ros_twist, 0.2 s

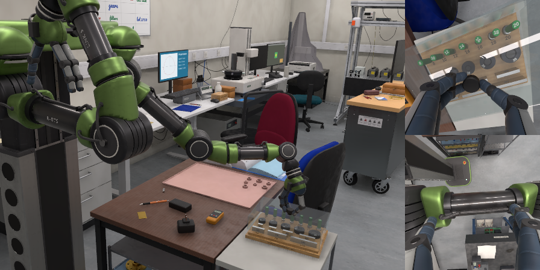R 252 -228 1431, 0 0 -100, 100 0 0, 126, tips 0 -75 146, 12 74 147, -12 74 147. L 642 548 859, -7 4 -100, 92 -39 -8, 20, tips 0 19 145, 12 -18 146, -12 -18 146. Base. Camera 978 -836 1586, -45 84 -29, 88 48 3

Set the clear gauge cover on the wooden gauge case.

right_twist: {linear: {x: 0.000, y: 0.000, z: 0.000}, angular: {x: 0.00, y: 0.00, z: 0.00}}
right_gripper: {position: 0.126}
right_thumb: {thumb_x: 0.000, thumb_y: 0.000, thumb_z: 0.000}
right_index: {index_x: 0.000, index_y: 0.000, index_z: 0.000}
right_middle: {middle_x: 0.000, middle_y: 0.000, middle_z: 0.000}
left_twist: {linear: {x: 0.000, y: 0.000, z: 0.000}, angular: {x: 0.00, y: 0.00, z: 0.00}}
left_gripper: {position: 0.005}
left_thumb: {thumb_x: 0.000, thumb_y: 0.000, thumb_z: 0.000}
left_index: {index_x: 0.000, index_y: 0.000, index_z: 0.000}
left_middle: {middle_x: 0.000, middle_y: 0.000, middle_z: 0.000}
cmd_vel: {linear: {x: 0.000, y: 0.000}, angular: {z: 0.00}}
